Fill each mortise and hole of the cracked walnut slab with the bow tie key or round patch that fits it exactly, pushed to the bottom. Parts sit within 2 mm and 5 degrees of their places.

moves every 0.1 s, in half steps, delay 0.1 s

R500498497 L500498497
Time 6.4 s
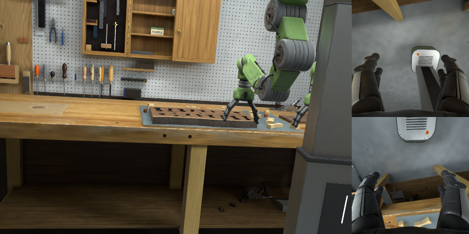C513 R661583631501600500400501502126t518426647i518574647m482574647r482426647e687539563 L578581637501600498600499499126t518574647i518426647m482426647r482574647e590536561

hold
Re500498500 Le500516503
R502500499
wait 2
L502500499
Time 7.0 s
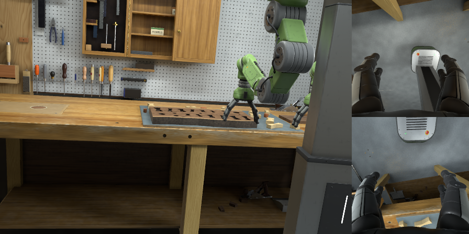C513 R661583631501600500400501502126t518426647i518574647m482574647r482426647e687538563 L578581637501600498600499499126t518574647i518426647m482426647r482574647e590538561

hold
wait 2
B502501501
B509505503
B518511505
B527516507
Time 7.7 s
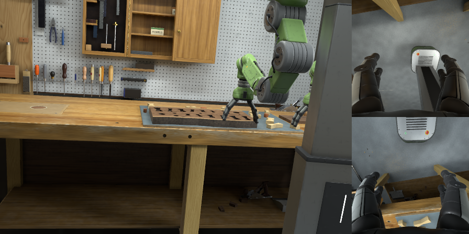C513 R659582634501600501400501501126t518426647i518574647m482574647r482426647e685538567 L576580639501600499600499499126t518574647i518426647m482426647r482574647e588538565

B535520510
B542524512
B548528513
B551530514
B554532516
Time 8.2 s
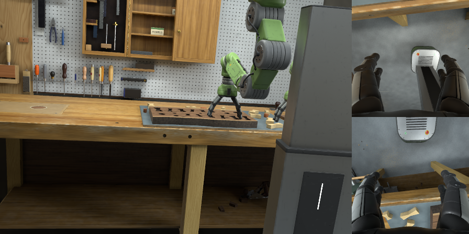C513 R641583660501600500400501496126t518426647i518574647m482574647r482426647e670538592 L557581661501600498600499504126t518574647i518426647m482426647r482574647e573538586

B556533516
B556533516
B554532516
B551530515
B547527513
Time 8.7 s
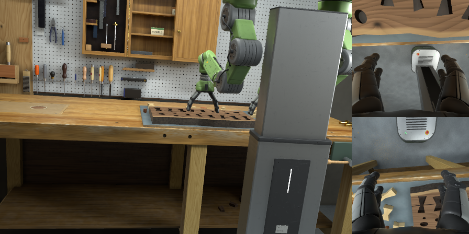C513 R616583689501600500400501490126t518426647i518574647m482574647r482426647e649538624 L532582686501600498599499510126t518574647i518426647m482426647r482574647e553538611

B542524511
B535520510
B527515508
B518510505
B509505502
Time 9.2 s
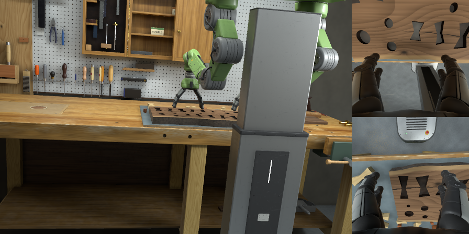C513 R601583706502600500401502487126t518426647i518574647m482574647r482426647e637538641 L517582699502600498599499513126t518574647i518426647m482426647r482574647e541538626

hold
hold
hold
hold
hold
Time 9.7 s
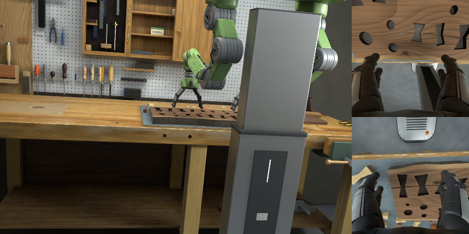C513 R601582705501600501401501487126t518426647i518574647m482574647r482426647e636538642 L518581699501600499599499513126t518574647i518426647m482426647r482574647e541538626

hold
hold
hold
hold
R516502500500510500500t500503500i500497500m500497500r500503500 L487498488500494500500
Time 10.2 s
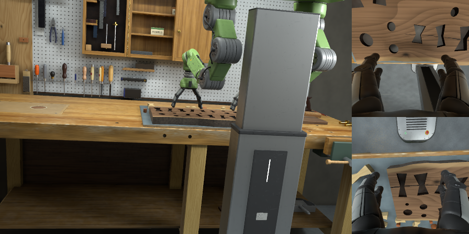C513 R601583706501600500401501487126t518426647i518574647m482574647r482426647e636538642 L517581700501600498599499513126t518574647i518426647m482426647r482574647e541538627

R532506507500520500500t500509500i500491500m500491500r500509500 L466500479500486500500
R547508509500532500500t500512500i500488500m500488500r500511500 L445502473500478500500
R560510512500542500500t500510500i500489500m500489500r500511500 L430502465500474500500
R573514514500550500500t500507500i500489500m500489500r500511500 L417500455500470500500
R582514516502556499500t500505500i500489500m500489500r500511500 L407500450500464503500
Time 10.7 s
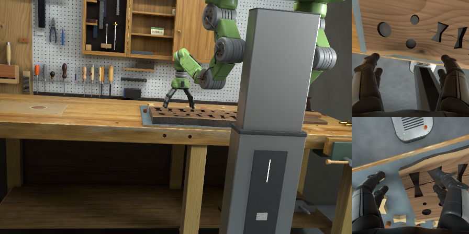C513 R612585709501600499401501515104t518440647i518560647m482560647r482440647e638539640 L503582693502600499595498531126t518574647i518426647m482426647r482574647e541538626

R584514515502556499500t500505500i500489500m500489500r500511500 L405500450500462503500e486506512
R583516514502556499500t500506500i500489500m500489500r500511500 L403500451498464501500e479506518
R581516515500558497500t500507500i500489500m500489500r500511500e502502496 L403502451498464501500e472504519
R580514516500556497500t500508500i500489500m500489500r500511500e501496502 L404500453500464503500e466502519
R574512516502550499500t500509500i500489500m500489500r500511500e502504511 L415502457500468503500e481500508
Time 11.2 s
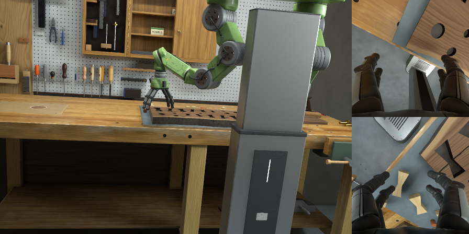C513 R633589713501600499423501564078t518449647i518543647m482543647r482457647e639539639 L477582679503600500579498561126t518574647i518426647m482426647r482574647e536539629

R561512513502542499500t500509500i500488500m500488500r500512500 L430500465498474504500
R543508508500530497500t500509500i500488500m500488500r500512500 L451498473497482503500
R527504504500518497500t500510500i500494500m500494500r500507500 L470496483498488501500
R514502501t500512499i500494499m500494499r500506499 L487498490
R506500498500502500500t500512499
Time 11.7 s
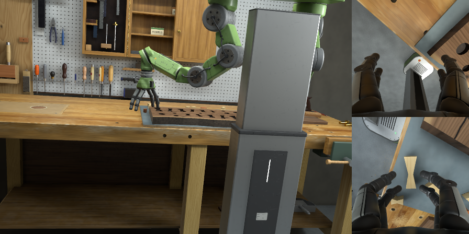C513 R645592716501600499445502584045t518466647i518528647m482528647r482472647e640540641 L462583672503600499566499575126t518574647i518426647m482426647r482574647e528537632

Rt500503499i500493498m500493498r500507498 L502498499
Rt500510497i500480494m500480494r500520494
Rt500503501i500500501m500500501r500500501
Rt500508499i500493499m500493499r500507499
Rt500499502i500510503m500510503r500490503
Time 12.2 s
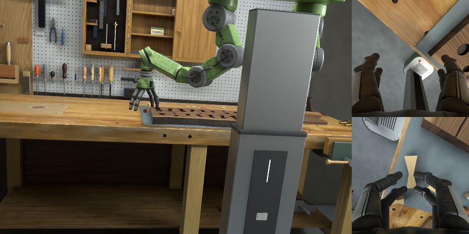C513 R646592716501600499445502584025t518477646i518518645m482518645r482482645e640540641 L462583672502600499566499575126t518574647i518426647m482426647r482574647e528537632

hold
Rt500497501
hold
Ri500501500m500501500r500499500
hold
R500508497e500492497 Le503490497
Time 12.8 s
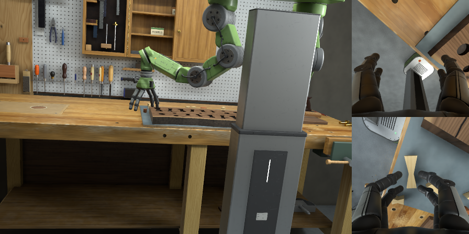C513 R645592716501600499445502584033t518476647i518524647m482524647r482476647e640540641 L462583672502600499566499575126t518574647i518426647m482426647r482574647e528537632

R499526498e500500497 Le502488499
R500540500
R500540500 L503500497
R500530500t500502500i500498500m500498500r500502500
R502522499t500505499i500493498m500493498r500507498
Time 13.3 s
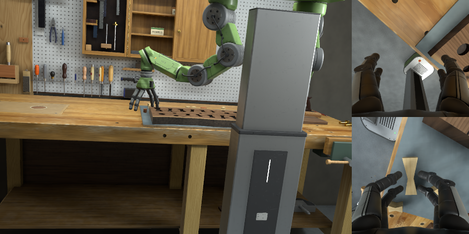C513 R645601716501600498445502584032t518476647i518524647m482524647r482476647e640541641 L462583672502600499566499575126t518574647i518426647m482426647r482574647e528536632

R502514499t500505500i500495500m500495500r500505500
R500506497t500509500i500492500m500492500r500508500
R500502497t500504500i500497501m500497501r500503501
Rt500505500i500496500m500496500r500504500
Rt500502499i500497499m500497499r500503499
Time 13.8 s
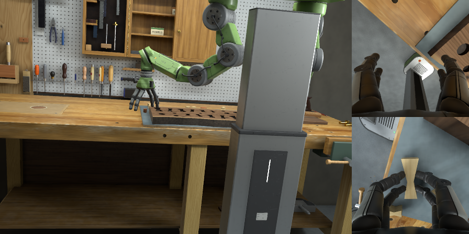C513 R645603716501600499445502584017t518484647i518517647m482517647r482483646e640542641 L462582672502600499566499575126t518574647i518426647m482426647r482574647e528536632

Rt500506498i500492497m500492497r500508497
Rt500509496i500487495m500487495r500513495
R502494499i500487495m500487495
R502480499
R500460497
R500446497
R502442496
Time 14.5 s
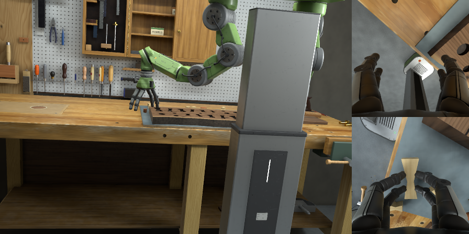C513 R645597716501600499445501584016t518485646i518516646m482517646r482484646e640541641 L462582672502600499566499575126t518574647i518426647m482426647r482574647e528536632

R503454497
R502478499
hold
hold
R502498499
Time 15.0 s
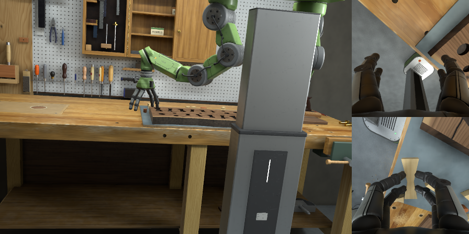C513 R645590716501600499445502584016t518485646i518516646m482517646r482484646e640538641 L462583672502600499566499575126t518574647i518426647m482426647r482574647e528536632

R496494498500494500500
R483488499500486500500
R467486502500474500500
R453490503500464500500
R441492505501456502500
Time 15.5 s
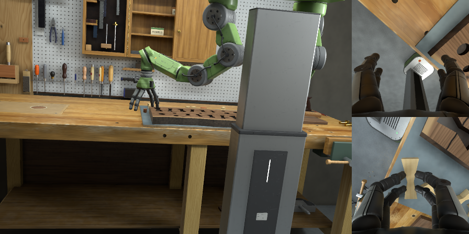C513 R639587716502600499431502572016t518485646i518516646m482517646r482484646e639537642 L462582672502600499566499575126t518574647i518426647m482426647r482574647e528536632

R434496506501448502500
R431498506500444500500
R430498507498444501500
R430498507500446503500
R430502504501446502500
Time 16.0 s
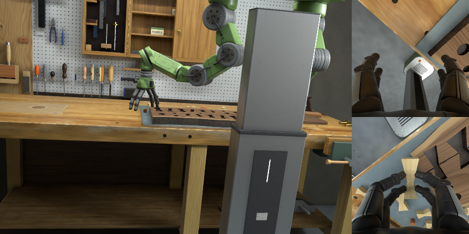C513 R622587719502600499406502534016t518485646i518516646m482517646r482484646e638537646 L462583672502600499566499575126t518574647i518426647m482426647r482574647e528536632

R434506503501448502500
R443506504498456501500
R457506502498466501500
R473508502501478502500
R486506499501488502500
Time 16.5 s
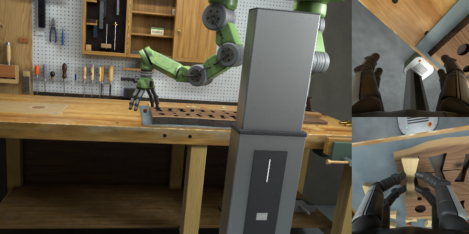C513 R607589721502600500400502493016t518485646i518516646m482517646r482484646e634539651 L462583672502600499566499575126t518574647i518426647m482426647r482574647e528536632

hold
hold
hold
hold
R502500499
R502502499
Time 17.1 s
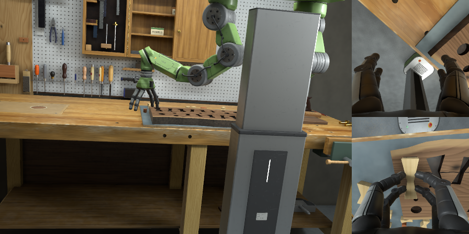C513 R606589721501600500400501491016t518485646i518516646m482517646r482484646e633539651 L462583672502600499566499575126t518574647i518426647m482426647r482574647e528536632

R503510500
R501516502500498500500
R500516500
R502514499
R502512499
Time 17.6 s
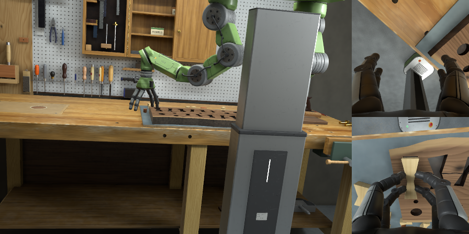C513 R606593721502600500401502490016t518485646i518516646m482517646r482484646e633540652 L462583672502600499566499575126t518574647i518426647m482426647r482574647e528536632

R502510499
hold
hold
hold
R502502499t500504499i500493498m500493498r500506498
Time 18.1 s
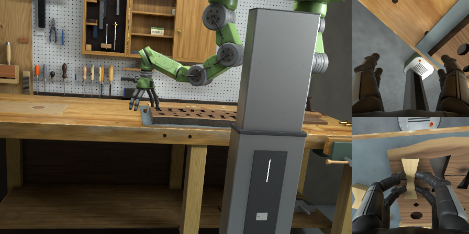C513 R606595721502600500401502490016t518485646i518517646m482517646r482484646e633541652 L462583672502600499566499575126t518574647i518426647m482426647r482574647e528536632

R502506499t500499500i500499500m500499500r500501500
Ri500501500m500501500r500499500
Rt500499500i500502500m500502500r500499500
Rt500498500i500502500m500502500r500498500
Rt500497500i500503500m500503500r500497500
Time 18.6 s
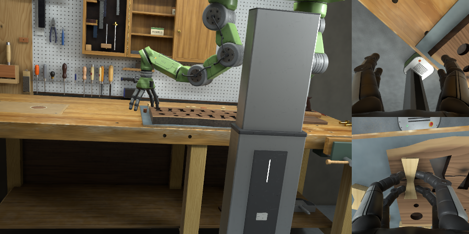C513 R606595721502600500401502490020t518482646i518518646m482518646r482482646e633541652 L462583672502600499566499575126t518574647i518426647m482426647r482574647e528536632

Rt500495500i500506500m500507500r500494500
Rt500495500i500507500m500507500r500493500
Ri500507500m500507500r500493500
Ri500506500
R503492497i500504501m500504501
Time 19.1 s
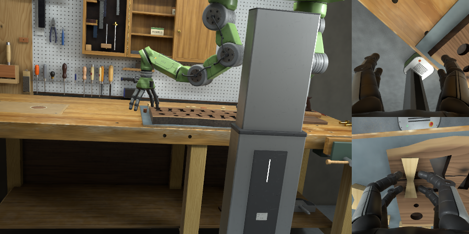C513 R606595721502600500401502490033t518476646i518526646m482526646r482474646e633541651 L462583672502600499566499575126t518574647i518426647m482426647r482574647e528536632

R503484497i500501501m500501501r500499501
R502476499t500503500i500497500m500497500r500503500
R502474499t500504499i500493499m500493499r500506499
R510474499t500502499i500496499m500496499r500504499
R523478499500498500500t500496500i500501500m500501500r500499500
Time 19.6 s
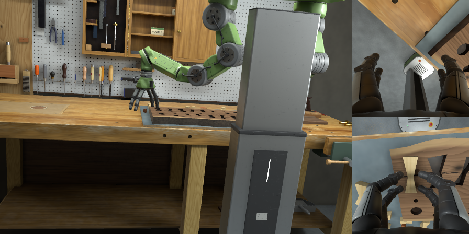C513 R607590721502600500401502490028t518479646i518523646m482523646r482477646e633539652 L462583672502600499566499575126t518574647i518426647m482426647r482574647e528536632

R544484499500492500500t500493501i500505501m500505501r500495501
R568490500500488500500t500494501m500505501r500495501
R589494500500486500500
R607496498500484500500r500498500
R614498498500482500500t500499500
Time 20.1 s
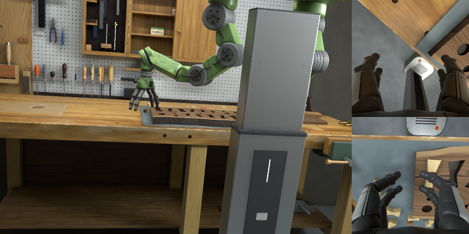C513 R624587721501600500402501480039t518473647i518527647m482527647r482473647e637539649 L462583672502600499566499575126t518574647i518426647m482426647r482574647e528536632

R614500498500482500500
R612500499500482497500
R611500500500482497500
R612504502500482497500
R609508501500482497500
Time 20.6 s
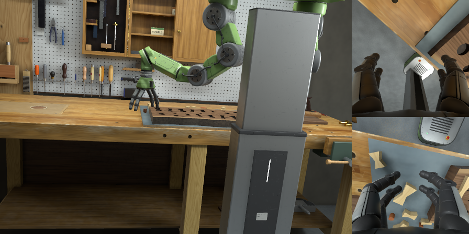C513 R657587721500600501407500462040t518472647i518527647m482528647r482472647e642541649 L462583672502600499566499575126t518574647i518426647m482426647r482574647e528536632

R598512501500484497500
R585514498500488497500
R560516496500492497500
R536516499502494499500
R517510499
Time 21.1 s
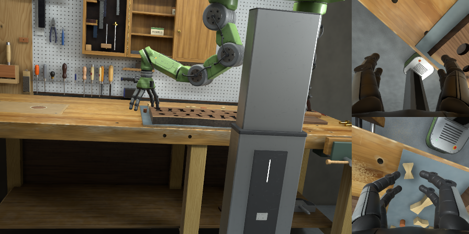C513 R676591721500600500412501453040t518472647i518527647m482528647r482472647e646543652 L462582672502600499566499575126t518574647i518426647m482426647r482574647e528536632

hold
hold
hold
R499518498
R496536498
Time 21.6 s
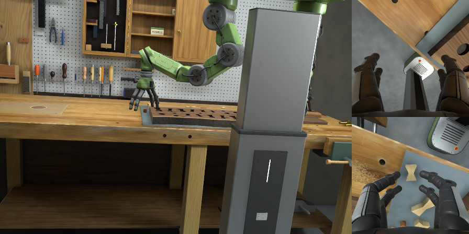C513 R677594721501600501412501452040t518472647i518527647m482528647r482472647e646544652 L462582672502600499566499575126t518574647i518426647m482426647r482574647e528536632

R496540498
R499536498t500503500i500498500m500498500r500503500
R500526497t500504499i500494499m500495499r500505499
R502518496t500502500i500497500m500497500r500502500
R502510496t500505500i500495500m500495500r500506500
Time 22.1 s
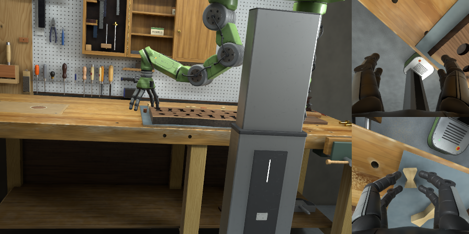C513 R677602721501600501412501452033t518475646i518524647m482524646r482475646e646546651 L462582672502600499566499575126t518574647i518426647m482426647r482574647e528536632

R500506497i500495500m500495500r500504500
Rt500505500i500495500m500495500r500504500
Rt500505500i500495500m500499500r500499500
Rt500501499i500498499m500498499r500502499
Rt500504498i500493497m500492497r500508498
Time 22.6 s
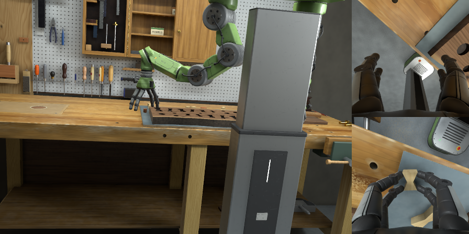C513 R677603721501600501412501452025t518480647i518520647m482522647r482477646e645547651 L462582672502600499566499575126t518574647i518426647m482426647r482574647e528536632

R502496499t500506498i500490496m500489497r500511497
R502488499i500491497m500490497
R500470497
R499454498
R499444498t500506498i500491497r500510497
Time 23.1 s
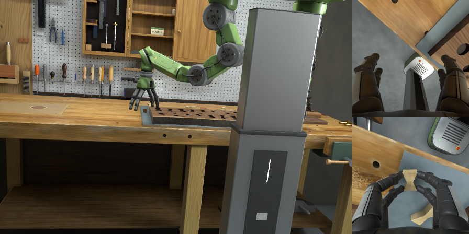C513 R677597721501600501412501452023t518480646i518519646m482520646r482478646e645545651 L462582672502600499566499575126t518574647i518426647m482426647r482574647e528536632

R500444497t500507498i500489497m500489497r500512497
R502466499t500508497i500488496m500488496r500513496
R502488499m500487496
hold
R502500499i500488496
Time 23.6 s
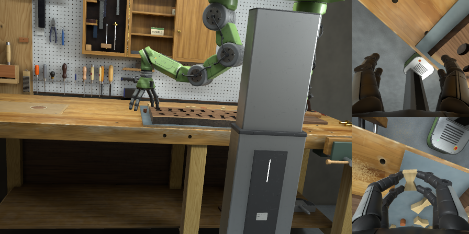C513 R677590721501600501412501452022t518480646i518519646m482520646r482479646e646542652 L462582672502600499566499575126t518574647i518426647m482426647r482574647e528536632

R497498497
R479492497500502500500
R456488495500504500500
R428488493500506500500
R406492491500508500500
